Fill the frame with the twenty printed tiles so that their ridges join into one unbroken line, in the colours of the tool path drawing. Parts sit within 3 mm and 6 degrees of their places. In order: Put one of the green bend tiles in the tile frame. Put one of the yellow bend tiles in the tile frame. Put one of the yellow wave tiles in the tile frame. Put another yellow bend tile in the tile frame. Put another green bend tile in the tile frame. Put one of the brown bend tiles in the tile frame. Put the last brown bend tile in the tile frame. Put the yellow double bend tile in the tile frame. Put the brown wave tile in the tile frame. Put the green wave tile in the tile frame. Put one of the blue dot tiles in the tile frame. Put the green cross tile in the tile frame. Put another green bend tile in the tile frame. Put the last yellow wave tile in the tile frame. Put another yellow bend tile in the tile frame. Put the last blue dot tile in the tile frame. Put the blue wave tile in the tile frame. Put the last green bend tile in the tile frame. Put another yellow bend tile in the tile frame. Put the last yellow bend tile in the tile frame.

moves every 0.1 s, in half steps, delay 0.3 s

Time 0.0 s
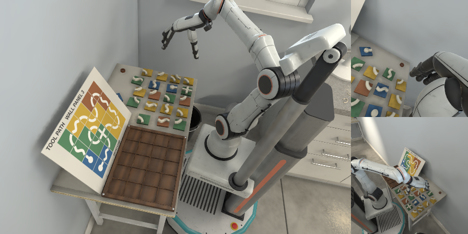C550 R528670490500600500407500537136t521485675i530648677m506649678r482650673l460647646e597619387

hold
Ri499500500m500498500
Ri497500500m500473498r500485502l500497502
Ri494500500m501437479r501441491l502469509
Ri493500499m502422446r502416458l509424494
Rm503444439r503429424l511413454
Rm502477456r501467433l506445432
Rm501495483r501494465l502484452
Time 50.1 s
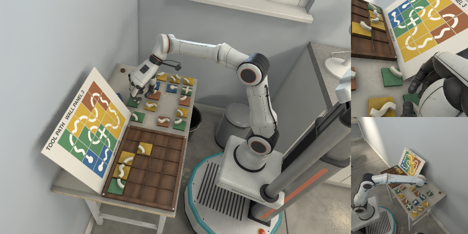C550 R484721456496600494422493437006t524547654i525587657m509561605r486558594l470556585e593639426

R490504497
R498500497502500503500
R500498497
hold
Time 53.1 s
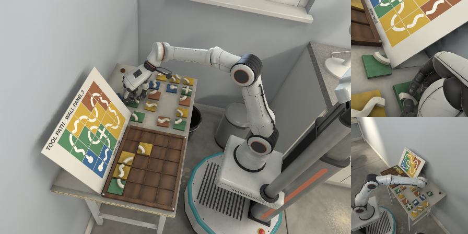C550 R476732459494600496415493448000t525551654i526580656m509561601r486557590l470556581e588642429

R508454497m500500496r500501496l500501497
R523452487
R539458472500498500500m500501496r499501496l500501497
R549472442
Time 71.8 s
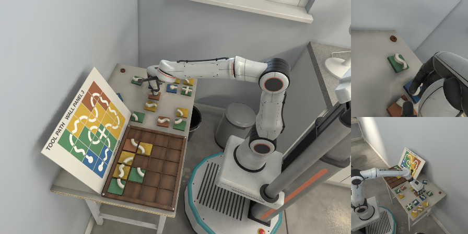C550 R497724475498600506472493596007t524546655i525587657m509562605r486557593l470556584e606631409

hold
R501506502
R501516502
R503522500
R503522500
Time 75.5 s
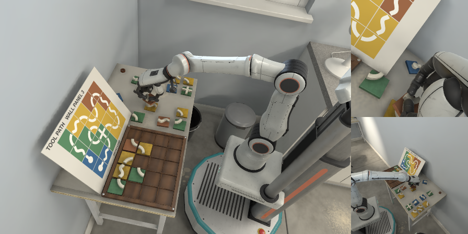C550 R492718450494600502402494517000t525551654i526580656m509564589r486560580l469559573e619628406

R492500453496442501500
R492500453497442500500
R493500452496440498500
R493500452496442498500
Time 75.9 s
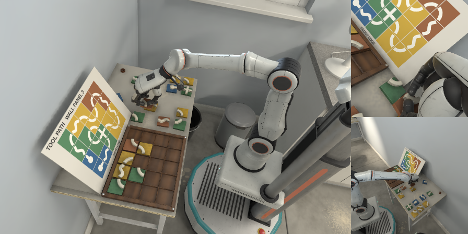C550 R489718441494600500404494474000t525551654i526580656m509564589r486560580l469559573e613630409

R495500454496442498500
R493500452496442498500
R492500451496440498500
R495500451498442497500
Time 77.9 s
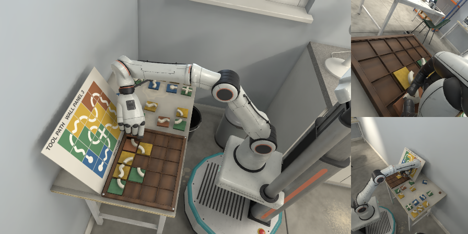C550 R484723403502600494529493404000t524551654i526580656m509564589r486561579l469559572e569653415

R501514502503502500500
R503518500
R503516500
R503512500
R503508500
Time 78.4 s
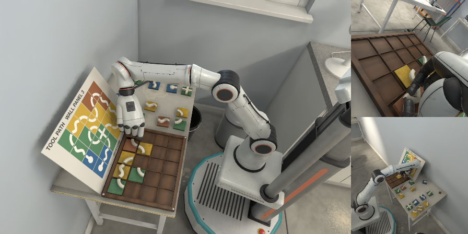C550 R484725403503600496527495404000t524551654i526580656m509564589r486561579l469559572e569653415

R503506500t501505498i501496498
R503504498502500499500t500502499i500498499
R505504496t500499500i500501500
R505502496500500500500t500498500i500501500
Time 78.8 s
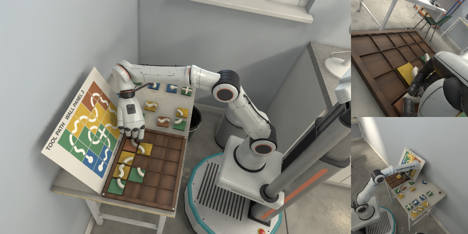C550 R484728403502600496527495404000t524551654i526580656m509564589r486561579l469559572e569652415

Rt500498500i500502500
Rt500498500i500503500
Rt500497500i499504500
hold
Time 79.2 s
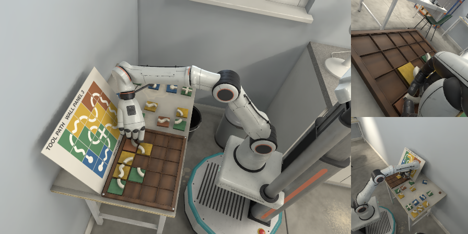C550 R484729403503600496527496404002t524549654i526581656m509564589r486561579l469559572e569652414

R503494500
R501486502t500498500
R502474506500502500500t500500501i500501500m500499504r500499502l500499502
R507464515500506500500m500499508r501495505l500499504
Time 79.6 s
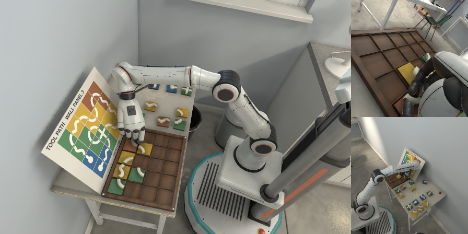C550 R484729402503600496527495404006t524547654i525584656m509564589r486561579l469559572e569652414

R517460535500512500500t500496501i499506501m500500510r500497508l500498504
R526462560498518501500t500490501i499511500m500500509r500499505l501498508
R535470584498526501500t499487502i498513500m499499507r500500504
R543482601500534500500t500491501m499499506r500500503l501500504
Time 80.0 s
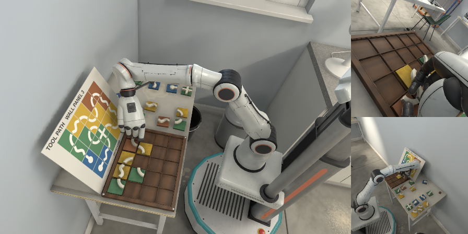C550 R485725404503600496525496403007t524546654i525586656m509563592r486559582l468558574e570651415

R547492610500538500500t500496499r500500503l501500502
R546496611500538500500i500501500r500500503l501500502
R547498613500538500500m500500501r500500503
R547498613500536500500r500500503l500499502
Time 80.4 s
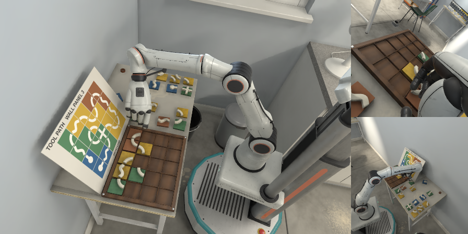C550 R492719421501600495506495400025t523534656i524599656m509562603r486557588l469556582e580645420

R547498613500536500500r500500503
R546498611502538499500
R546500611502538499500
R547498613503538500500
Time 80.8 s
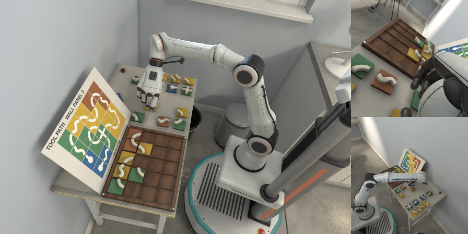C550 R502718446499600494477494403027t524533654i523600656m508562605r486557592l470556584e590641427

R546500611503536500500
R547504613503536500500
R546510611503536500500
R545516607503536500500
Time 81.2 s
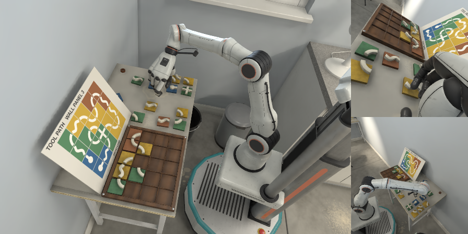C550 R512718471498600493449493414027t524533654i523600656m508562605r486557594l469555585e597640433

R541518595503532500500
R534518580503528500500
R522516554503520500500
R512512526
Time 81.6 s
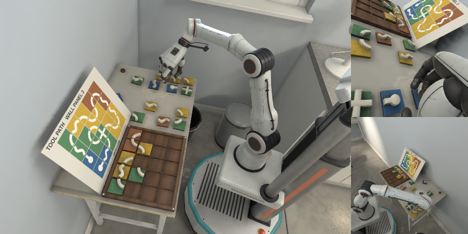C550 R522721495496600494428493431027t524533654i523600656m508562605r486557594l469555585e602641441

R505506509504502499500
hold
R500498497503500500500
R502498499501500502500
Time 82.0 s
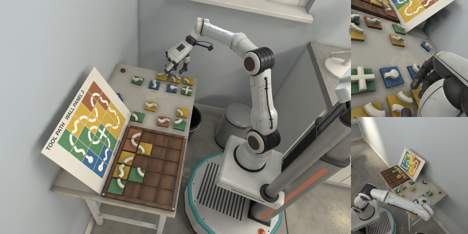C550 R528724508495600495418493443027t524533654i523600656m508562605r486557594l469555585e604643446

hold
hold
R500508497
R500518497
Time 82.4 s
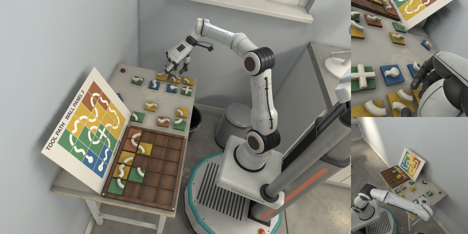C550 R528725508495600496418493444027t524533654i523600656m508562605r486557594l469555585e605643445

R500522497
R502520499
R502516499
R502512499t500505500i500497500
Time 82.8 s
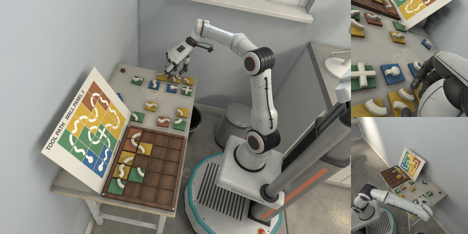C550 R528727508495600496418493444027t524533654i523600656m508562605r486557594l469555585e604643446

R502506499t501510500i501492500
R502502499t501512500i502488500
R502500499t500500499i500499499r500500499l501500499
Rt500501498i500498497m500500497r500500496l501501497
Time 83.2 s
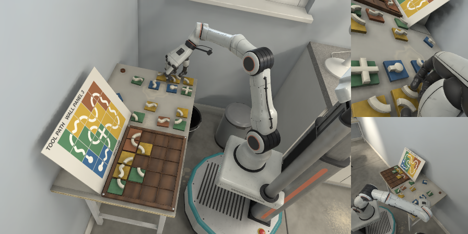C550 R528731508495600496418493444025t524534654i524599656m508562605r486557594l469555585e604644446

Rt500505497i500495496m501500495l501501496
Rr500500496l501501496
Rt501506499i501493499m500500495r500500496l501501496
Rm500500496r499500496
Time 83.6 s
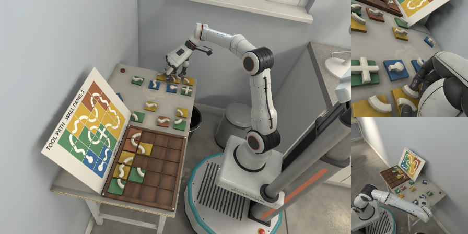C550 R528731508495600496418493444020t524538654i524596656m508562605r486557593l470556584e604644446

R502496499t501506499i501493498m500500496r499500496l500501497
R502488499m500500496r500501496l500500497
R500478497t500507498m500500496r500501496l500501497
R499462496i501493498m500500496r500501496l500501497
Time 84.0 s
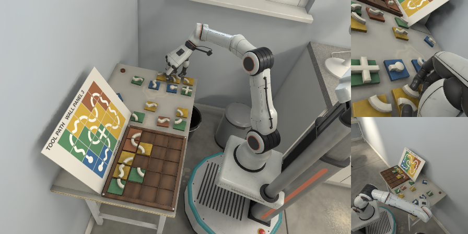C550 R528731508495600496418493444018t524539654i524595656m509562598r486557587l470557579e604644446

R497452492500502500500m500500496l500501497
R486452478500508500500t501508498m500501497r499501497
R474460460500514500500
R458472436502522499500m500502498r500502499l500501499
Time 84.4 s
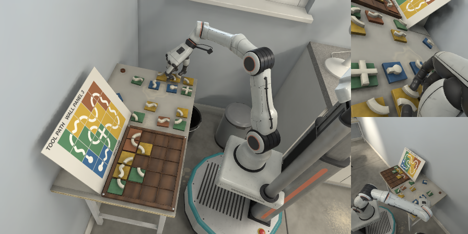C550 R528727508494600496418493444018t524539654i524595656m509562593r486558583l469558575e604643445

R445482416501530502500
R440492402501534502500r500502499
R442496396501536502500
R444496392501538502500
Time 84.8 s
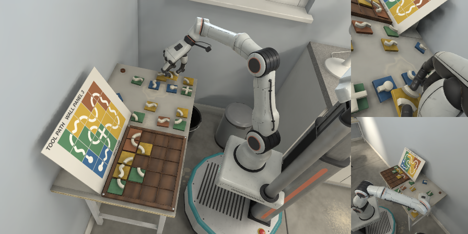C550 R522719500495600497412494453019t524539655i524595656m509563590r486559580l469559573e606638437

R447496389502538503500
R453498390501536504500
R457498392501534504500
R465496403501532502500
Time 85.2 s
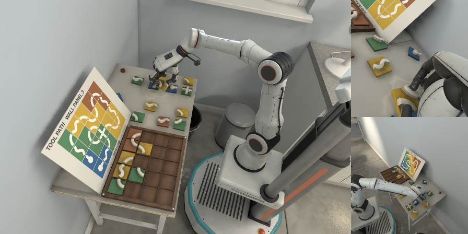C550 R508718479495600498402495478019t524539655i524595656m509564589r486560579l469560572e612631419

R474496414501528502500
R476496420501524504500
R478496423500522503500
R484498427500522500500
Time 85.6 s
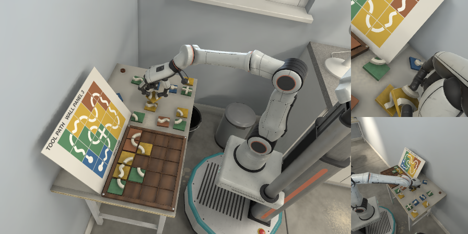C550 R498718456495600500400495505019t524539655i524595656m509564589r486560579l469560572e619629407

R485500431500522500500
R486498430500522503500
R487496427500522503500
R489496427500522500500
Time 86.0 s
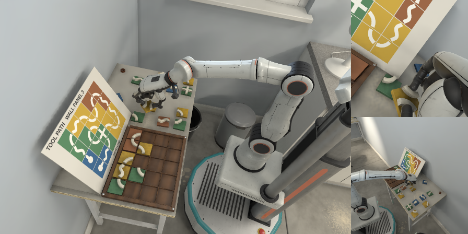C550 R494718439495600502403494523019t524539655i524595656m509564589r486560579l469560572e624628403

R491498423499522498500
R493498409500526500500
R495500398500532500500
R498500390500534500500
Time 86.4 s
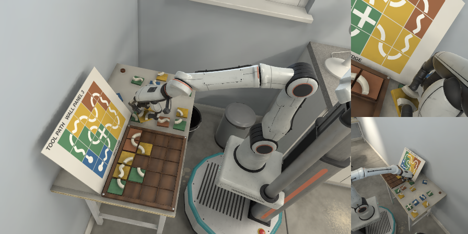C550 R490718424494600503408493539019t524539655i524595656m509564589r486560579l469560572e625628402

R504502384499534498500
R509506381497536500500
R513514386499534498500
R514516401499530498500
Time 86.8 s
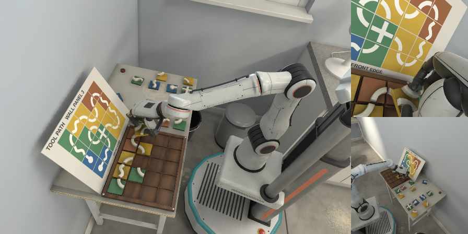C550 R489718402494600504420493559019t524539655i524595656m509564589r486560579l469560572e620628400

R513516425498522497500
R510514454498514497500
R507510479498508497500
hold
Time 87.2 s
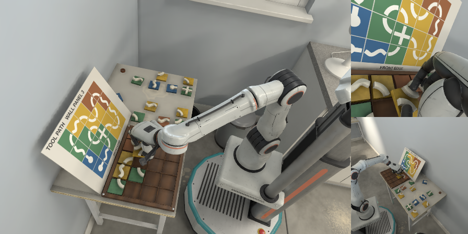C550 R491720378494600506438492578019t524539655i524595656m509564589r486560579l469560572e610630393

hold
hold
hold
hold
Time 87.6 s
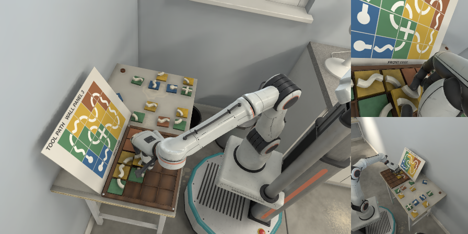C550 R492723371496600506444493582019t524539655i524595656m509564589r486560579l469560572e606632389

hold
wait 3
R502504503497500500500
R502510503496500501500
R501514502
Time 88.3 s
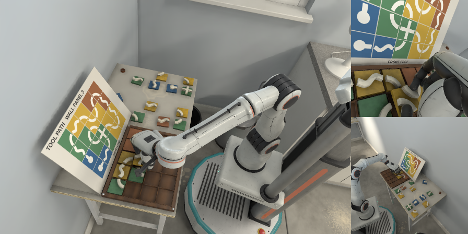C550 R492723371496600505443493582019t524539655i524595656m509564589r486560579l469560572e606632390

R500514500498500501500
R503514500
R501512502
R501510502
